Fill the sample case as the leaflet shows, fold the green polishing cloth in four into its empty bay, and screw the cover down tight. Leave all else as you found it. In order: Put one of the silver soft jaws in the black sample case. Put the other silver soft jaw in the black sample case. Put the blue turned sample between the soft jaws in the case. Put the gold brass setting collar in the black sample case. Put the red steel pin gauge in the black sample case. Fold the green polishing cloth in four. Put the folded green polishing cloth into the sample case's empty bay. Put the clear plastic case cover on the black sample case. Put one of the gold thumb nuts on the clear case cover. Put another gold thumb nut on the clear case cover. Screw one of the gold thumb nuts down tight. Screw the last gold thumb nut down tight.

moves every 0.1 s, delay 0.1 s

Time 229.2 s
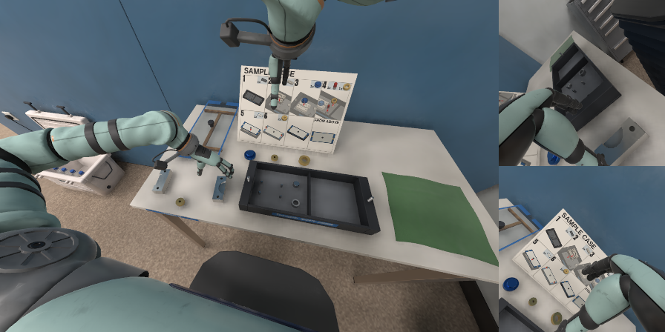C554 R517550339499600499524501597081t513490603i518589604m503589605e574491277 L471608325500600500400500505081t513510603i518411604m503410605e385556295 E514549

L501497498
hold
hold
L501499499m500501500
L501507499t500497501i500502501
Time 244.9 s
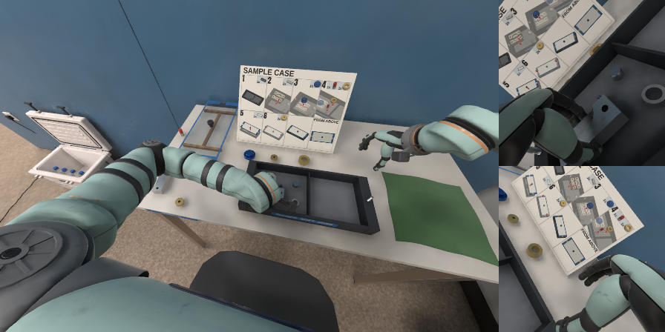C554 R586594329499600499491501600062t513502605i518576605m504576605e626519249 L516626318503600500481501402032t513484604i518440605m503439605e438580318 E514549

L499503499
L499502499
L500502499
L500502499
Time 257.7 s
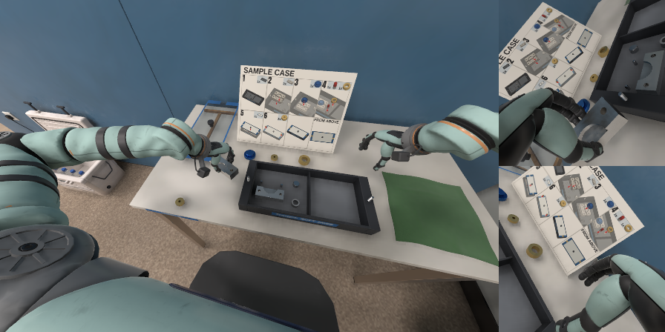C554 R587594329499600499491501600062t513502605i518576605m504576605e627519249 L481606331500600500436500423032t513484605i518440606m503439606e390557301 E514549

L535499497500487500500
L535497496500487500500
L535496496500486500500
L534498497501486500500
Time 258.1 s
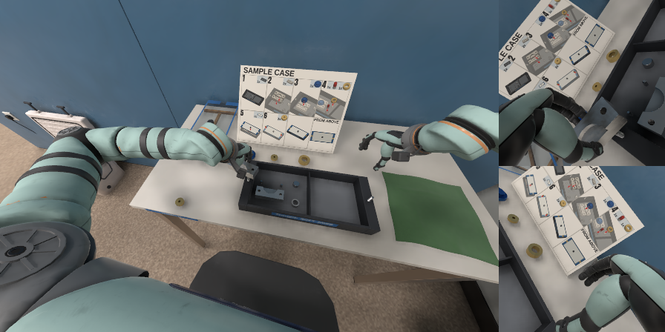C554 R587594329499600499491501600062t513502605i518576605m504576605e627519249 L496606330500600499453499411032t513484605i518440606m503439606e408565313 E514549

L532502498501487500500
L528508498500489499500
L523513498500491499500
L517515498501493500500
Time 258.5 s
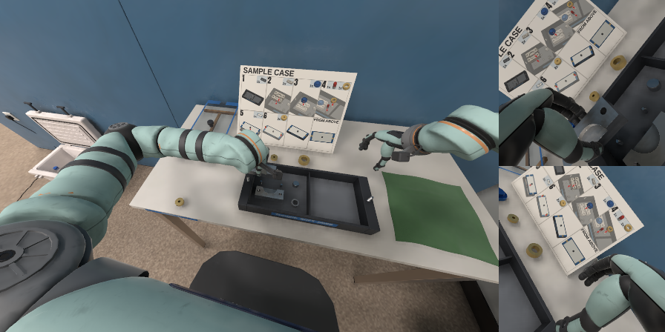C554 R586594329499600499491501600062t513502605i518576605m504576605e626519249 L510609330500600499471499404032t513484605i518440606m503439606e427569320 E514549

L513516498501495500500t499491499i499506499m500505499
L510515498500496499500
L508513497500496499500
L507509498500497500500
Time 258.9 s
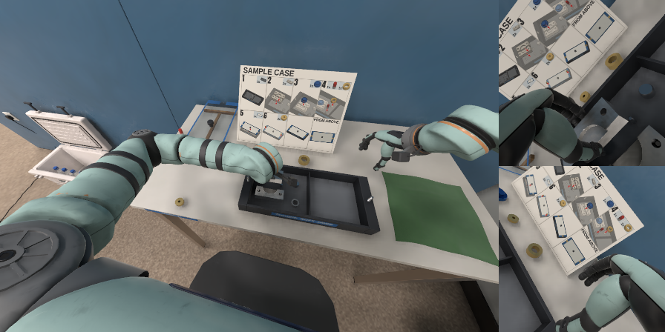C554 R586594329499600499491501600062t513502605i518576605m504576605e626519249 L516616329500600500479500402032t512484605i518440606m503440606e436574320 E514549

L506507499500497500500
L503503499
hold
L499498499
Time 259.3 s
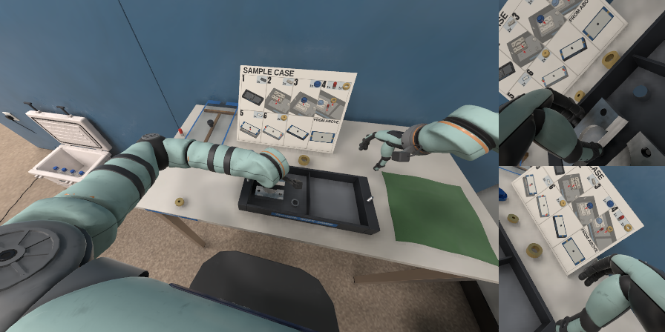C554 R586594329499600499491501600062t513502605i518576605m504576605e626519249 L519620329500600500482500402032t512485605i518440606m503440606e440577320 E514549

hold
hold
hold
L498498499
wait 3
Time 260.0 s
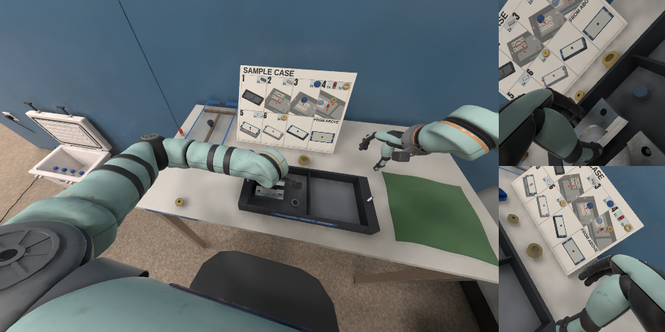C554 R586594329499600499491501600062t513502605i518576605m504576605e626519249 L518620329500600500482500402032t512485605i518440606m503440606e439577320 E514549

L499500499500500501500
L500502498500500502500t501491498i500504499m501504498
L501502497501501502500
L501502498501501502500
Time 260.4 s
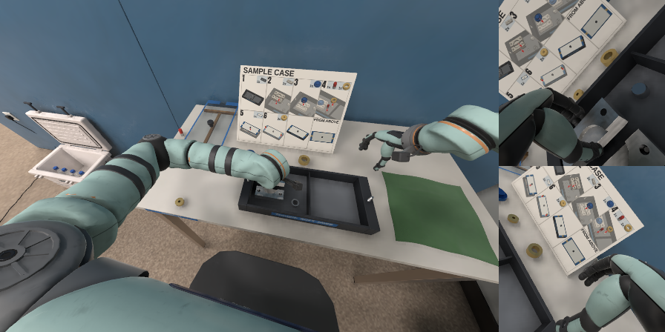C554 R586594329499600499491501600062t513502605i518576605m504576605e626519249 L519621329498600500482499402032t512485605i518440606m504440605e440577320 E514549

L500503498500500503500
L500503498
L500501498501500501500
hold
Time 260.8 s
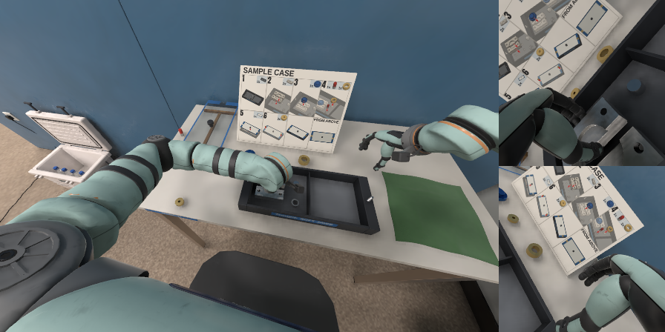C554 R586594329499600499491501600062t513502605i518576605m504576605e626519249 L519623329495600500482499402032t513484604i518440606m504440605e442578319 E514549

hold
L500498500
L500499500
L500500499
L499500498
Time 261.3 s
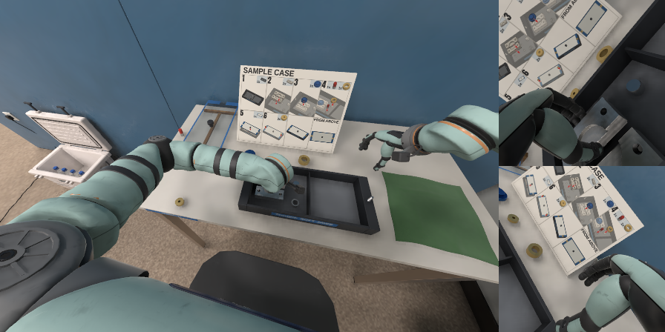C554 R586594329499600499491501600062t513502605i518576605m504576605e626519249 L519623329494600501481500402032t513484604i518440606m504440605e443578319 E514549

L499500498
L499501499
L499501499
L499501499
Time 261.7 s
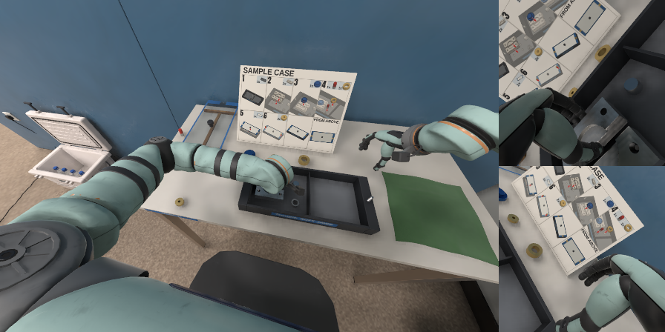C554 R586594329499600499491501600062t513502605i518576605m504576605e626519249 L519625328494600501481500402032t513484604i518440606m504440605e443579319 E514549

L499501499
L499501499
hold
hold
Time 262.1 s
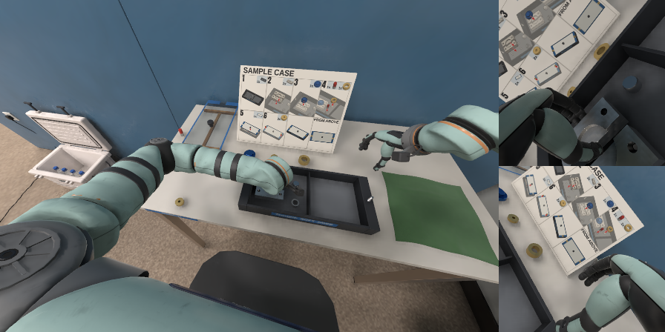C554 R586594329499600499491501600062t513502605i518576605m504576605e626519249 L519626328494600501481500402032t513484604i518440605m504440605e443579319 E514549

hold
L499498499t501496499i500502499m500502499
Lt499500500i500501500m500501500
Lt500501500i500499500m500499500
Lt500501500i500498500m500498500
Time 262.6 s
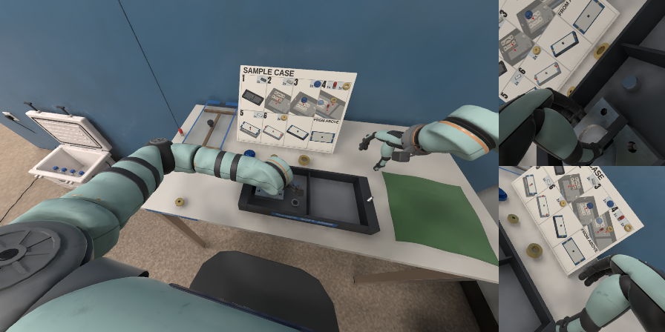C554 R586594329499600499491501600062t513502605i518576605m504576605e626519249 L519626328494600501481500402033t512485604i518439605m504439605e443580319 E514549

Lt500503500i500496500m500496500
Lt500504500i500496500m500496500
Li500495500m500495500
hold
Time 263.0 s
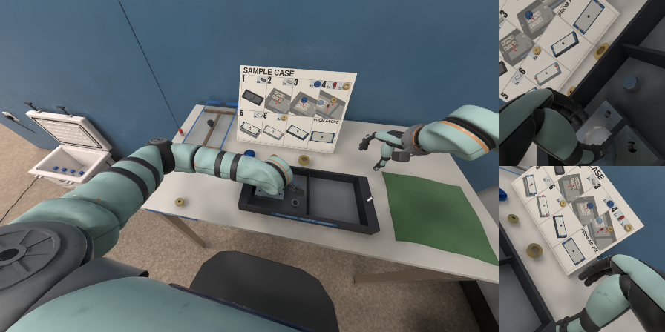C554 R586594329499600499491501600062t513502605i518576605m504576605e626519249 L519626328494600501481500402040t512488604i518435605m504435605e443579319 E514549

hold
Lm499499500
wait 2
L499490500499501499500
L498479500499502498500
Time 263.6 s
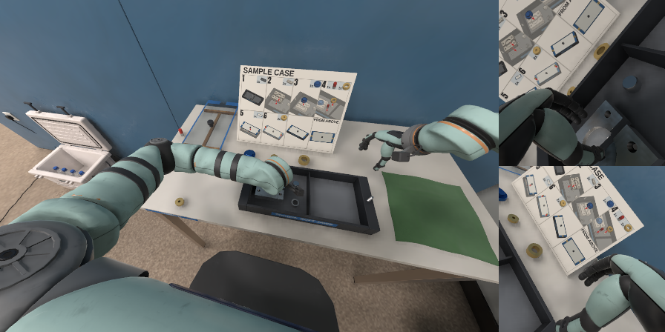C554 R586594329499600499491501600062t513502605i518576605m504576605e626519249 L519626328494600501481500402044t512489604i518433605m503433605e443579319 E514549

L498472500500502497500
L498470502500503497500
L494472511499507498500
L488477521499511498500
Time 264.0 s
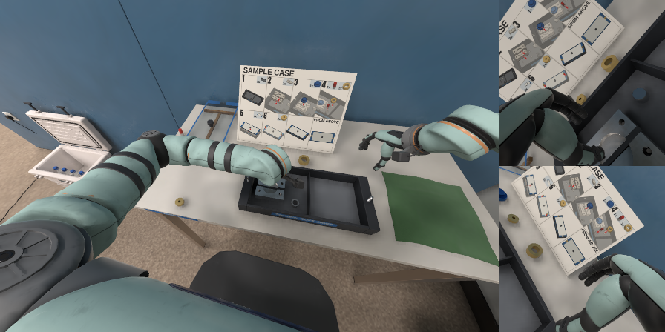C554 R586594329499600499491501600062t513502605i518576605m504576605e626519249 L519615329498600500478500403044t512489604i518433605m503433605e440574321 E514549

L482487530500514498500
L477496536500516499500
L476499537500516500500
L477499536500515500500
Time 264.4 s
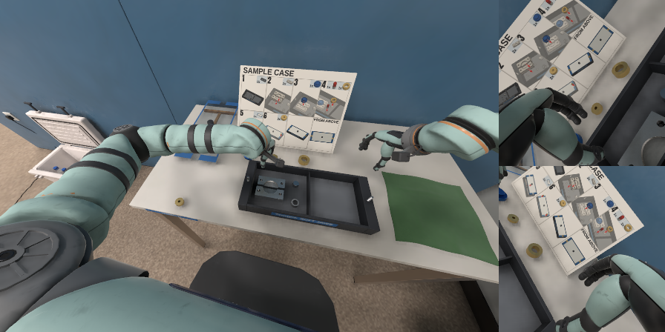C554 R586594329499600499491501600062t513502605i518576605m504576605e626519249 L512609342500600499458499409044t512489604i518433605m503433605e427570320 E514549

L479499535500515499500
L481501533501514499500
L483504528501513500500
L486508522500512500500
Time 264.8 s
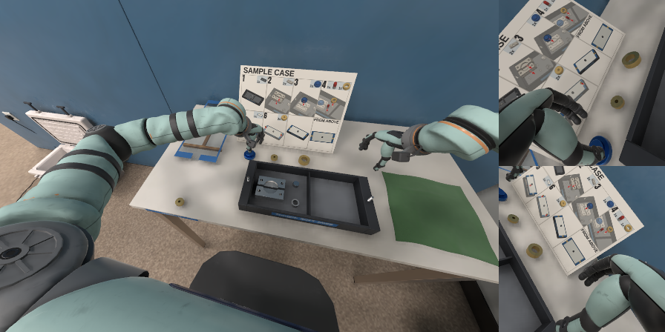C554 R586594329499600499491501600062t513502605i518576605m504576605e627519249 L503610358500600499439499421044t512489604i518433605m503433605e417568317 E514549

L490514514500509500500
L495519507501505500500
L498519502501504500500
L499517499501503500500
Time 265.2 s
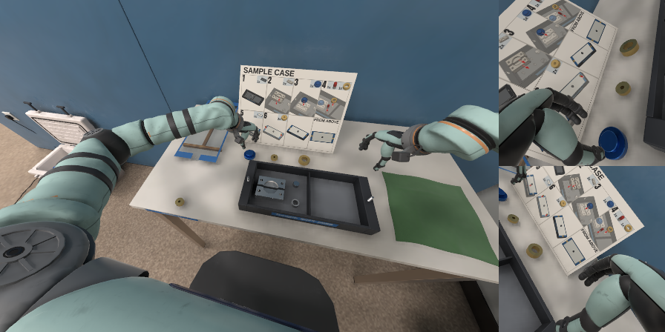C554 R586594329499600499491501600062t513502605i518576605m504576605e627519249 L498616365500600499428499430044t512489604i518433605m503433605e416570316 E514549

L499513499500502500500
L499510499500502500500
L499505499
hold
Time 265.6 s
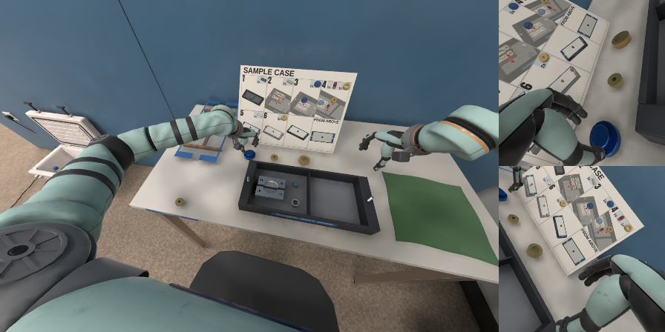C554 R586594329499600499491501600062t513502605i518576605m504576605e627519249 L498623365500600499425499433044t512489604i518433605m503433605e417573315 E514549

hold
hold
hold
L500502499t500499500i500501500m500501500
L500507499m501500500
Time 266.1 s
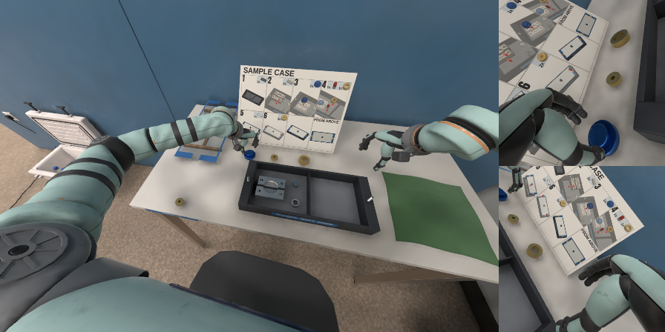C554 R586594329499600499491501600062t513502605i518576605m504576605e627519249 L498624365500600500425499433044t512489604i518433605m503433605e417574315 E514549

L500509499t501495500i500503500m500501500
L500508499t500498500i500502500m500502500
L500508500t500496500i500503500
L500508501t500501500i500499500m500501500
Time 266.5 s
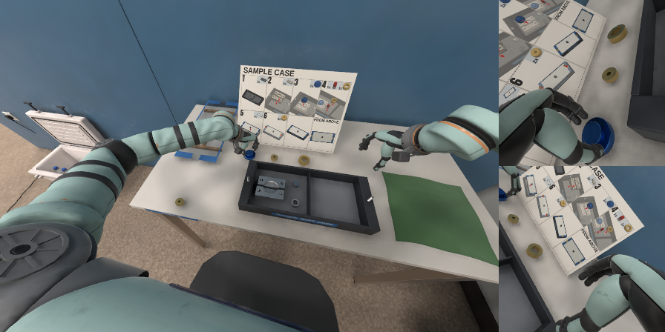C554 R586594329499600499491501600062t513502605i518576605m504576605e627519249 L498628365500600499425499433039t513486604i518435605m503434605e417576314 E514549

L499505500t500501500i500499500
Li500499500
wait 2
Lt500495500m500505500
hold
Lm500502500
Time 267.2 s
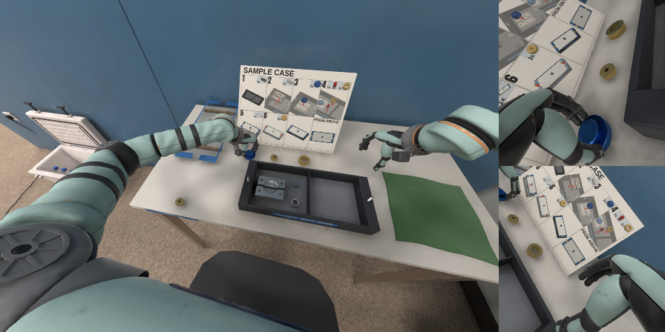C554 R586594329499600499491501600062t513502605i518576605m504576605e627519249 L498630366500600499425499433039t513486604i518434605m503435605e418577314 E514549

Lt500496500m500499500
Lt500496500
Lt500496500
Lt500496500
Lt500498500i500502500m500501500
Lt501494498i500505499m500503499
Lt501492498i500506499
Lm500503499
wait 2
L500500498
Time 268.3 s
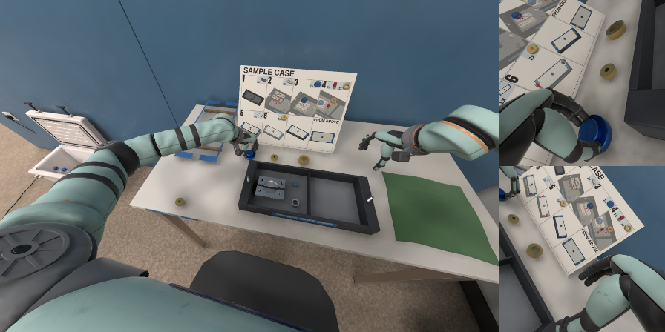C554 R587594329499600499491501600062t513502605i518576605m504576605e627519249 L498630366500600500425500433033t513482604i518437605m503436605e418577314 E514549

hold
hold
L500500499
L500499499
hold
hold
Lt501493499i500503500
L499498499t501492499
hold
Lt500494499i500502500
L500498499t500495499m500502500
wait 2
L500498499
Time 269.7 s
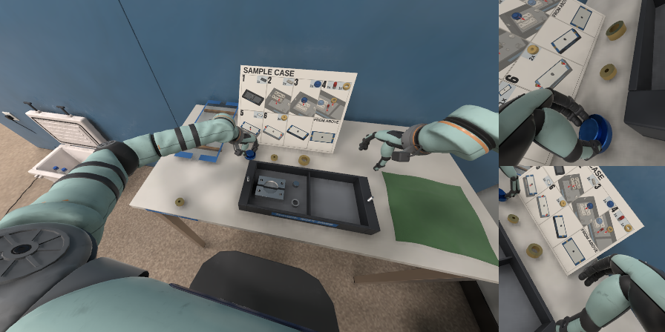C554 R586594329499600499491501600062t513502605i518576605m504576605e627519249 L498630366500600499425499433033t513481604i518437605m503436605e418577314 E514549

L501498499
hold
hold
L500497499
hold
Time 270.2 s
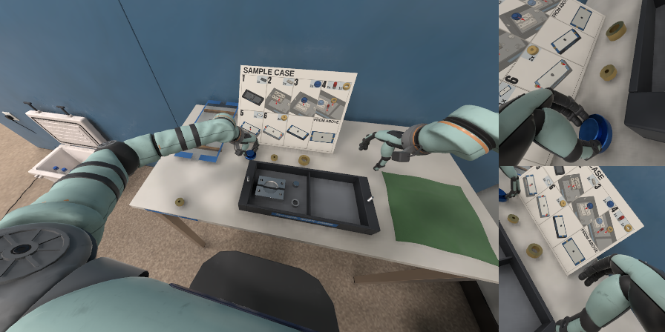C554 R586594329499600499491501600062t513502605i518576605m504576605e627519249 L498630366500600499425499433032t513481604i518437605m503436605e418577314 E514549

Lt500495499m501503499
Lt500498500
hold
Lm500501500
hold
Lt500498500i499502500
Lt500497500i499503500
L499496499m500501500
